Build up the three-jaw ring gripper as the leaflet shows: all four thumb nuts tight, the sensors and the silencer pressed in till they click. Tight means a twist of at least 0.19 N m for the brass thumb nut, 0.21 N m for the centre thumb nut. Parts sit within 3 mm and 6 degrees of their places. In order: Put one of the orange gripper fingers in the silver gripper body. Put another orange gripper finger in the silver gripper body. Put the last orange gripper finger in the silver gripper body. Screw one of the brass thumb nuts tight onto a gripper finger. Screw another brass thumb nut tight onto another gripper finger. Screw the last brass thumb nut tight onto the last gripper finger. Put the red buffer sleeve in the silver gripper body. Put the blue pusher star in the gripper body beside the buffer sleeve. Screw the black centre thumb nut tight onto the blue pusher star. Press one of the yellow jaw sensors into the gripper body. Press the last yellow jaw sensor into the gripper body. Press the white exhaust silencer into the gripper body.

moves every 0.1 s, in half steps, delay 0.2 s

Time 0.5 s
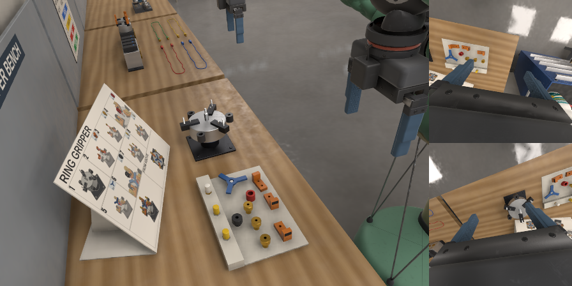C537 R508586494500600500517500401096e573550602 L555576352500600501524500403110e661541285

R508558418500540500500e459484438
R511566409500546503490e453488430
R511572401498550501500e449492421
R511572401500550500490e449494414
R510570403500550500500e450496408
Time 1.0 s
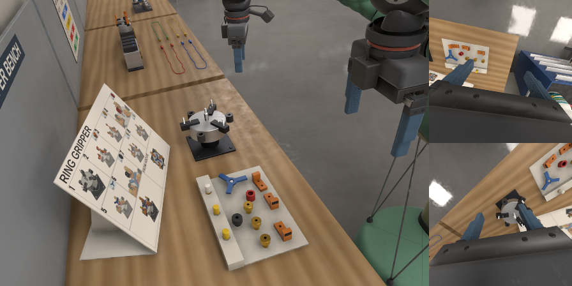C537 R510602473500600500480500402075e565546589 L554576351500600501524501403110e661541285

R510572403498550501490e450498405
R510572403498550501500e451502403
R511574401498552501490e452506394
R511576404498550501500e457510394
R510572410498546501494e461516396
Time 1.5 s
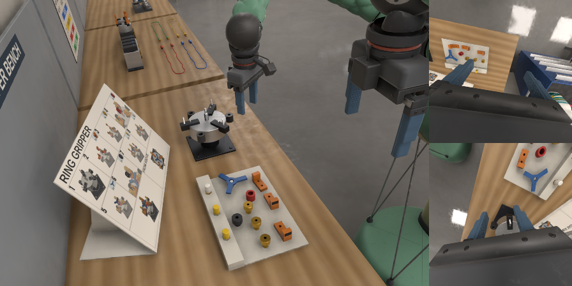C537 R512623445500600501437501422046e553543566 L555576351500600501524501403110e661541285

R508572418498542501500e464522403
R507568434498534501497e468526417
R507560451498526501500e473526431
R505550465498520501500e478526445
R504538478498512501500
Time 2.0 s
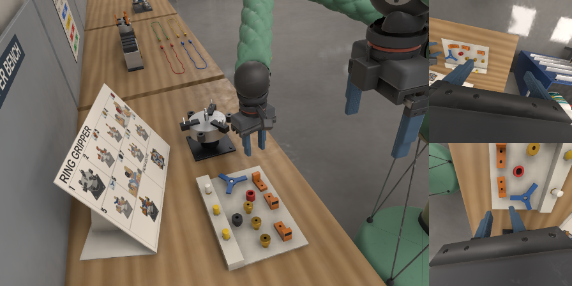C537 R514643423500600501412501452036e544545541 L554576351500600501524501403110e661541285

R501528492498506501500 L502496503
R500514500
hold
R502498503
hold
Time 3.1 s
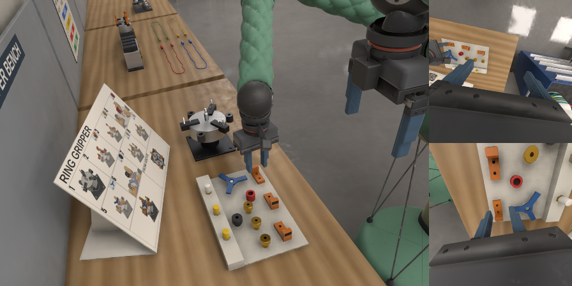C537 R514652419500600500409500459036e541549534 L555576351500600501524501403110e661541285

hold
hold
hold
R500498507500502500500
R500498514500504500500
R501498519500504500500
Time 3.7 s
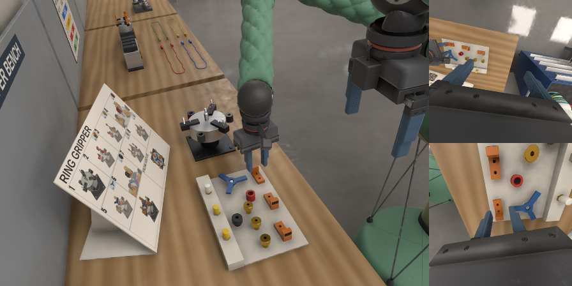C537 R515651419500600500409500459036e542549534 L555576351500600501524501403110e661541285

R501496519500506500500
R503496518500506500500
R503498518500506500500
R501498519500506500500
R500498517
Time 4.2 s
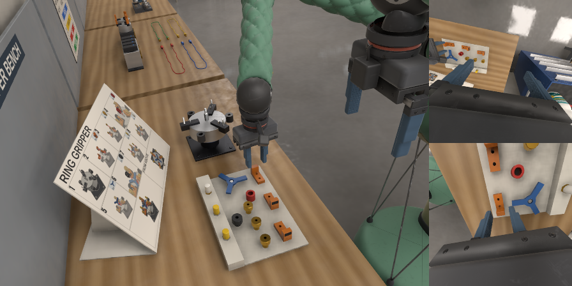C537 R515652423500600500407500463036e542548537 L555576351500600501524501403110e661541285

R501498512500502500500
hold
hold
R503498500
hold
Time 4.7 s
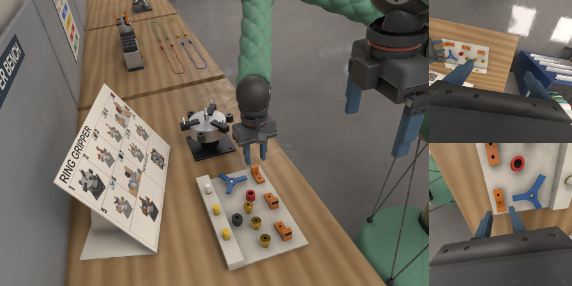C537 R514652426500600500406500466036e543548540 L555576351500600501524501403110e661541285

hold
hold
R502504503
R502512503e492512486
R501524502e488518484
R501532502e486526483
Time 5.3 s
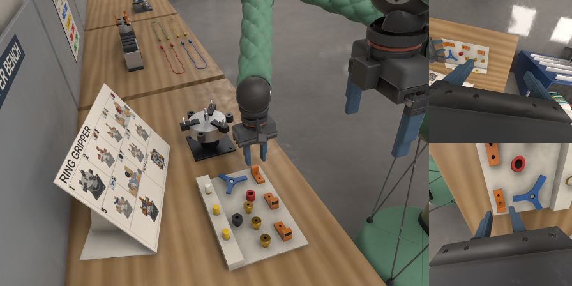C537 R514653426500600500406500466036e543549540 L555576351500600501524501403110e661541285

R501538502e484530484
R501538502e486530483
R501530502e487526485
R502520503e489522488
R502508503e492516489
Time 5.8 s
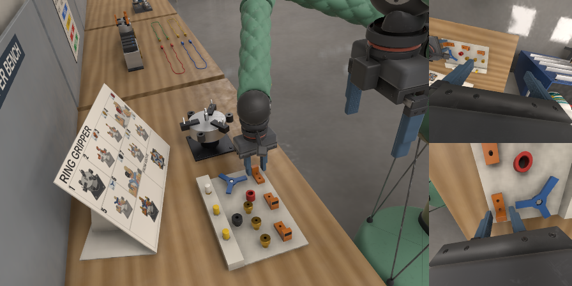C537 R514663426500600501406500466036e541552537 L554576351500600501524501403110e661541285

hold
R501498502
R501498502500500500464
R501498502
hold
hold
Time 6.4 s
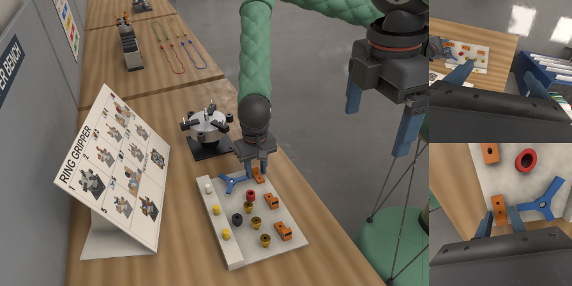C537 R514665426500600500406500466036e540554537 L555576351500600501524501403110e661541285

hold
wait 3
R501490502
R502480503
R502464503
R501448504
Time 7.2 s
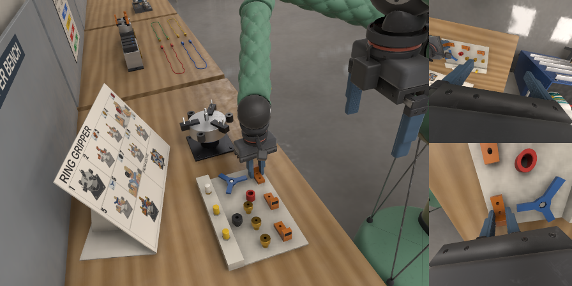C537 R514665425500600501406500466022e540554537 L555576351500600501524501403110e661541285

R496434508500498500500e509482509
R492426516500494500500e512480516
R480422531500488500500e512486528
R470422548499484498500e513492542
R457430564499478498500
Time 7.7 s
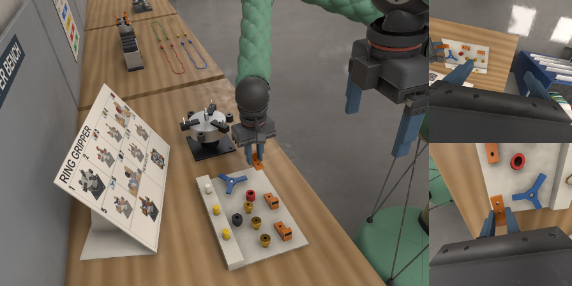C537 R513650427500600500407500464022e543548541 L555576351500600501524501403110e661541285

R448440576500472500500
R439452587500468500500
R439462590500468500500e509520555
R446474580501472502500e507518541
R456484566501476502500e502520530
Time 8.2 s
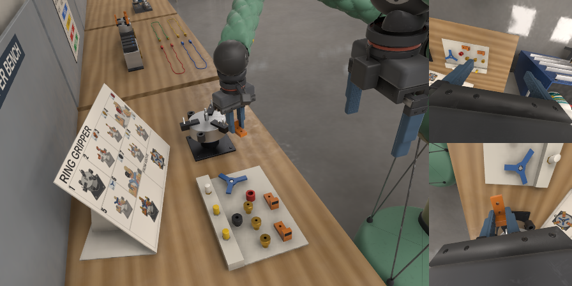C537 R501633445500600500417500444022e548547559 L555576351500600501524501403110e661541285

R467494548500482500500e497522517
R478500535500486500500
R488508521
R495508511
R501506504
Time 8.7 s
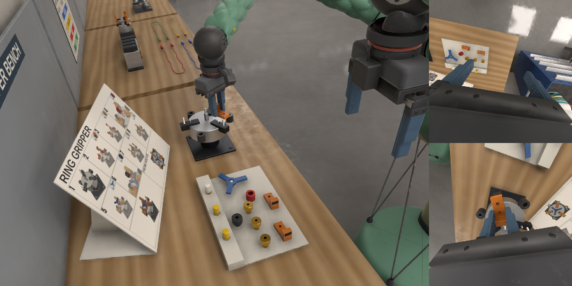C537 R489631460500600500430500428022e551551569 L555576351500600501524501403110e661541285

hold
hold
R501498502
hold
hold
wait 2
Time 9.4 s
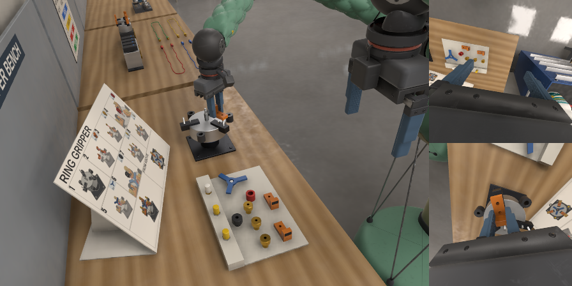C537 R488632461500600500431500428022e551552570 L555576351500600501524501403110e661541285

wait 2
R504500502500498500500
R503502500
R503506500
R503508500
R502506503
R502504503
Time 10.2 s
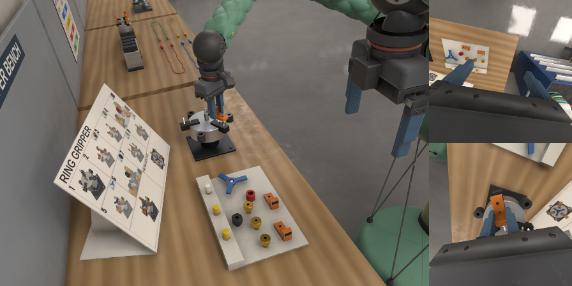C537 R489634461500600500432500427022e550552570 L555576351500600501524501403110e661541285

hold
hold
hold
R501500502
R501504502
R501510502
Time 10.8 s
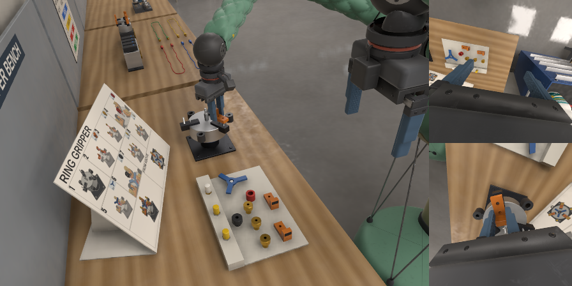C537 R489635461500600500432500427022e550553570 L555576351500600501524501403110e661541285

R502512503
R502514503
R502512503
R501508502
R501504502
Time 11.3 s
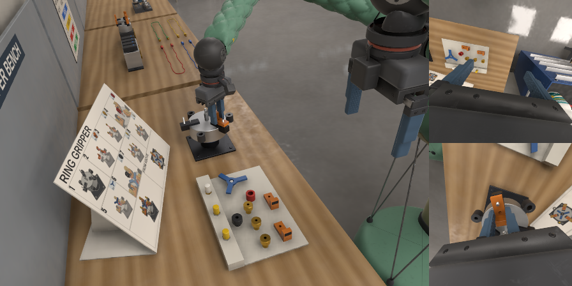C537 R489639461500600500432500427022e549555570 L555576351500600501524501403110e661541285

hold
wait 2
R502502503500500500510
R502502503500500500508
hold
hold
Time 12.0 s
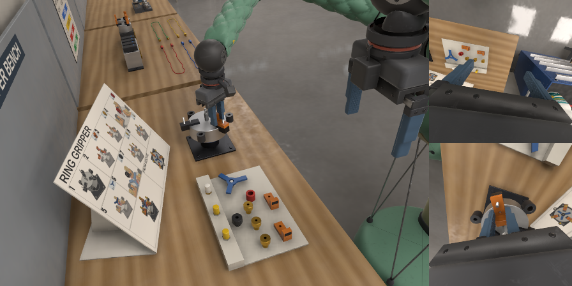C537 R489639461500600500432500427023e549555569 L555576351500600501524501403110e661541285

hold
hold
hold
hold
hold
R501490502
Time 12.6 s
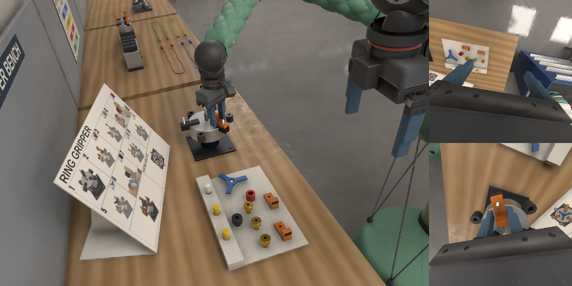C537 R489640461500600500432500427030e549555569 L555576351500600501524501403110e661541285

R501480502
R504466502e499490488
R503454500e502484489
R505444494e501482484
R510442486500504500500
R516448471500508500500
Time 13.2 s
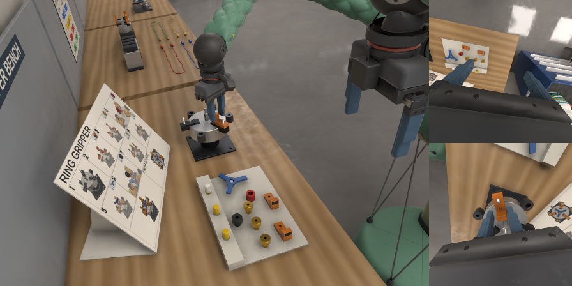C537 R489634461500600500432500427030e550552569 L555576351500600501524501403110e661541285

R526462454500512500503
R535486436500516500500e484484443
R544504420500518500500e478488427
R552524404500522500500e474494415
R557536394500526500500e472498405
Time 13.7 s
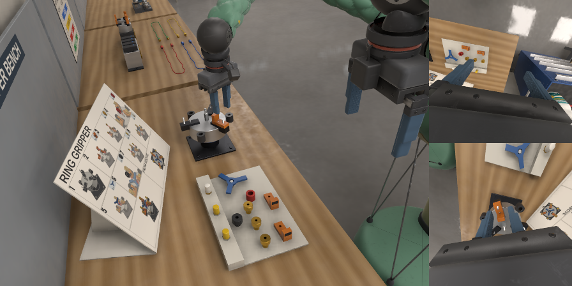C537 R494623451500600500425500433033e550545562 L555576351500600501524501403110e661541285

R557540394498526501500e473500399
R557540396498526501503e476504397
R556542399498524501500e479508395
R554544400497524500500e481512393
R550546411499522498500
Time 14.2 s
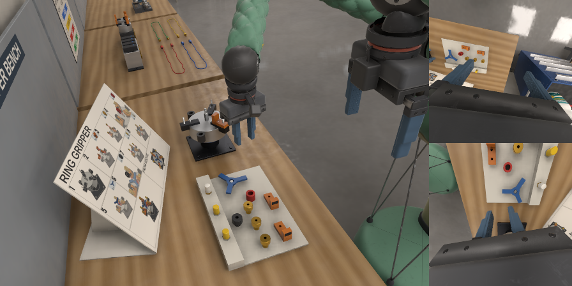C537 R509633422500600501412500452033e546542539 L555576351500600501524501403110e661541285

R541548427500518500500
R529544448498512501500
R522536465498508501500
R513530481497506500500
R507522493
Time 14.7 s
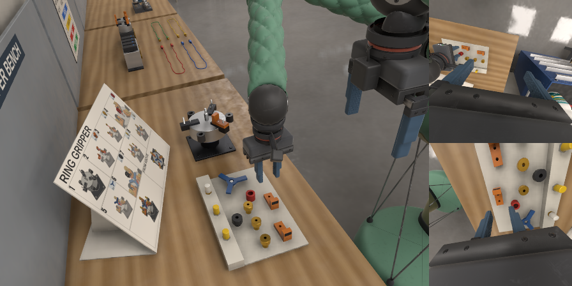C537 R520646400500600501405500469036e543544516 L555576351500600501524501403110e660541285

R502512499
R503502500500500500500
hold
hold
hold
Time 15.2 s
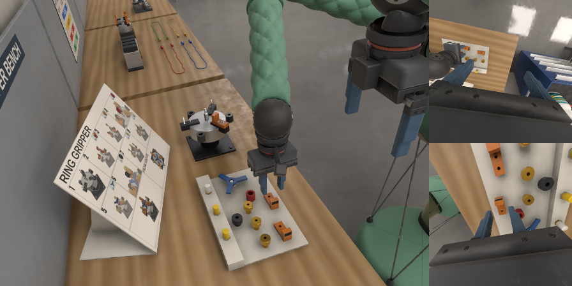C537 R522652397500600500404500471036e542547512 L555576351500600501524501403110e661541285

R501498504
hold
R501498502
hold
hold
R501502502
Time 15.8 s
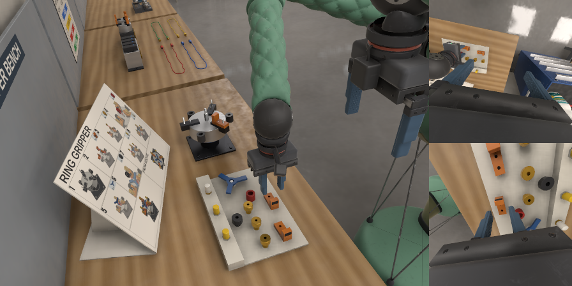C537 R522652397500600500404500471036e542547512 L555576351500600501524501403110e660541285

R503510500e496512481
R504524499e494518477
R503532498
R502540499500502500500
R503538500
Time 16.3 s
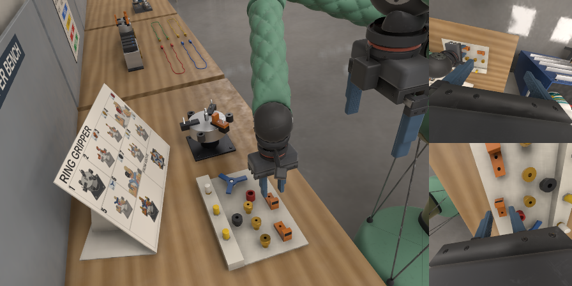C537 R522655396500600500404500472036e542547511 L555576351500600501524501403110e660541285

R504528502
R502518503
R501510502
R501502502
hold
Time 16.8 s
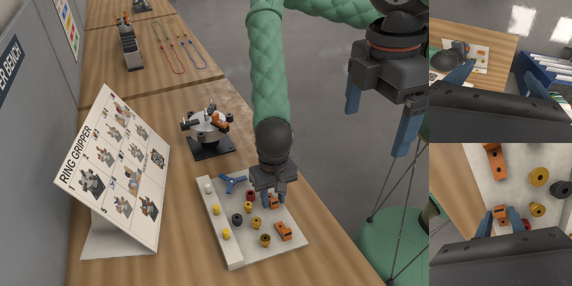C537 R523664396500600500404501472036e540552509 L554576351500600501524501403110e660541285

R501496502500500500464
hold
hold
hold
hold
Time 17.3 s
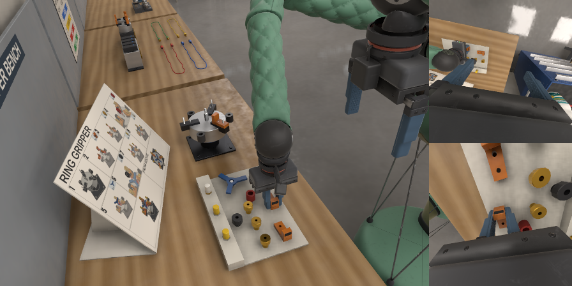C537 R523665396501600500404501472022e539553508 L555576351500600501524501403110e660541285

hold
R501490504
R502480503
R502464503
R502450503
R501434504e508480501
R499422508
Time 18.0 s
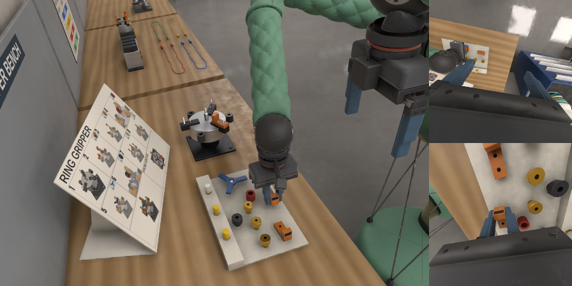C537 R523660396500600500404501472022e540551509 L555576351500600501524501403110e660541285

R492416520500504500500
R485422538500506500500
R474432557500510500500
R467446575500512500500e509486557
R461462594500516500500e510490569
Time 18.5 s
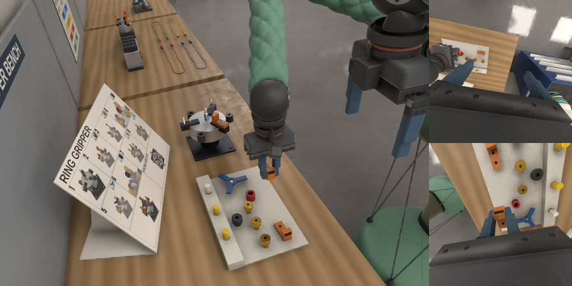C537 R520640401500600500403500475022e544542517 L555576351500600501524501403110e660541285

R456474604500518500500e509500575
R450482613500520500500e508506580
R447484616500520500500e509510579
R448482617501520502500e511512578
R450484616503518500500e513514574
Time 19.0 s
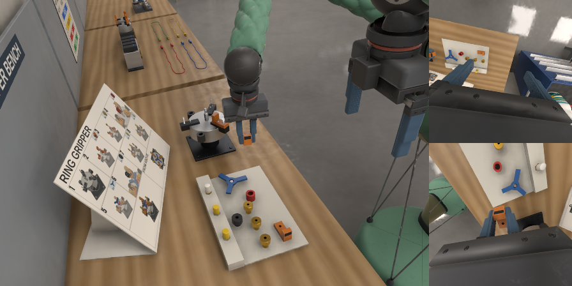C537 R507632428500600499400500492022e548538540 L555576351500600501524501403110e661541285

R449482619502520499500e515516573
R450484616500520500500e506546581
R450486616501520502500e505552580
R452492610500518500500e508538563
R460496589500514500500e507522541
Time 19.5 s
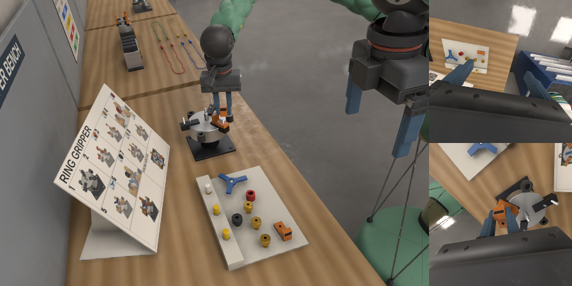C537 R493629460500600500401500510022e554542565 L555576351500600501524501403110e661541285

R467504575501512502500e501536536
R478508552501510502500e491550529
R485510538500508500500
R492512523
R497512510
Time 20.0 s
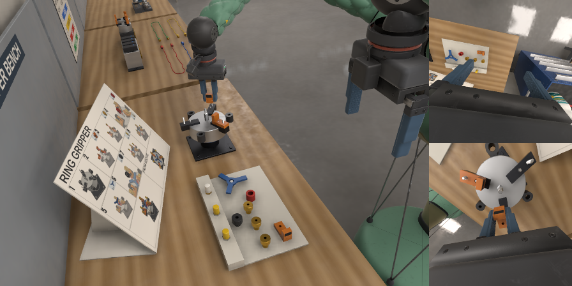C537 R483630480500600500403500522022e557551581 L555576351500600501524501403110e661541285

R501506502
R504500499
hold
hold
hold
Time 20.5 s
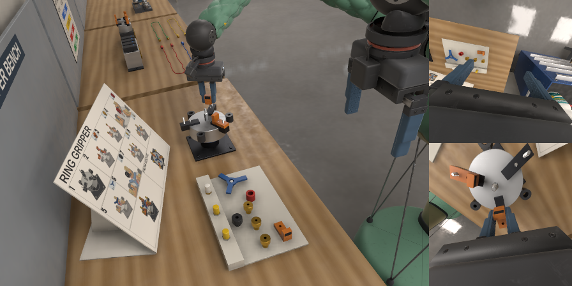C537 R483632482500600500403500523022e557553583 L554576351500600501524501403110e661541285

hold
hold
R502498499
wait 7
R501500502
R501506502500502500500
R503508500
